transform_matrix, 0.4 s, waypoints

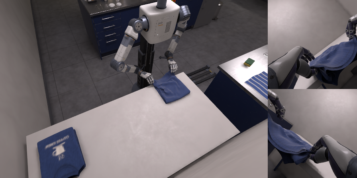R 272 -127 41, 70 31 -65, 59 26 76, 2, tips 15 34 126, 21 49 125, 3 52 126, -12 47 122, -28 49 110. L 253 102 62, 72 -26 -64, -60 22 -77, 33, tips 15 -23 124, 21 -71 126, 4 -72 125, -13 -70 122, -28 -73 109. Base. Camera 1020 -689 1183, -53 25 -81, 43 90 0
right matrix: -0.409 0.591 0.696 0.272 0.913 0.262 0.313 -0.127 0.003 0.763 -0.647 0.041; gripper: 0.002; thumb: 0.015 0.034 0.126; index: 0.021 0.049 0.125; middle: 0.003 0.052 0.126; ring: -0.012 0.047 0.122; little: -0.028 0.049 0.110
left matrix: -0.340 -0.604 0.721 0.253 -0.940 0.216 -0.262 0.102 0.003 -0.767 -0.642 0.062; gripper: 0.033; thumb: 0.015 -0.023 0.124; index: 0.021 -0.071 0.126; middle: 0.004 -0.072 0.125; ring: -0.013 -0.070 0.122; little: -0.028 -0.073 0.109
base: 0.000 0.000 0.000

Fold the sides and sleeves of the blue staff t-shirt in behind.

right gripper: 0.000; thumb: 0.017 0.055 0.119; index: 0.020 0.040 0.121; middle: 0.004 0.047 0.123; ring: -0.012 0.048 0.122; little: -0.028 0.050 0.110
left matrix: -0.340 -0.604 0.720 0.250 -0.940 0.216 -0.262 0.104 0.003 -0.767 -0.642 0.057; gripper: 0.022; thumb: 0.015 -0.029 0.124; index: 0.021 -0.064 0.126; middle: 0.004 -0.065 0.125; ring: -0.013 -0.064 0.122; little: -0.028 -0.066 0.109
